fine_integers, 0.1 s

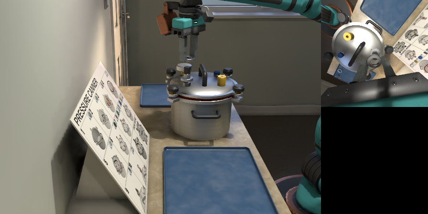R 631 36 1136, 0 0 -100, 73 68 0, 39. Camera 820 1115 1439, -9 -91 -40, -100 9 0
63078,3573,113626,-12564,-28762,48,3886

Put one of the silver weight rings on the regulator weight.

63052,3732,112409,-12322,-28895,-69,38
